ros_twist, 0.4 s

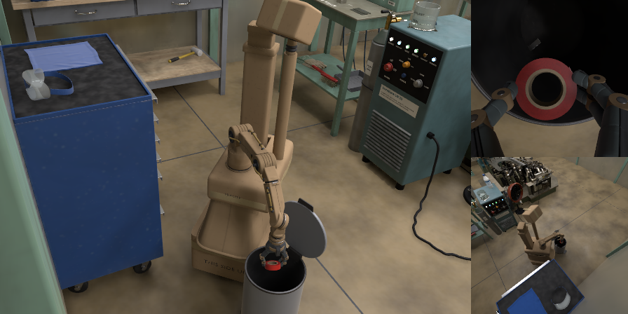R 356 249 389, 0 1 -100, -43 90 1, 53, tips 0 -38 122, 10 29 123, -10 30 123. Camera 1528 416 1711, -78 -23 -58, -31 95 5

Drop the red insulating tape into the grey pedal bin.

twist: {linear: {x: -0.001, y: 0.001, z: -0.036}, angular: {x: 0.00, y: 0.00, z: 0.00}}
gripper: {position: 0.038}
thumb: {thumb_x: 0.000, thumb_y: 0.000, thumb_z: 0.000}
index: {index_x: 0.000, index_y: 0.000, index_z: 0.000}
middle: {middle_x: 0.000, middle_y: 0.000, middle_z: 0.000}
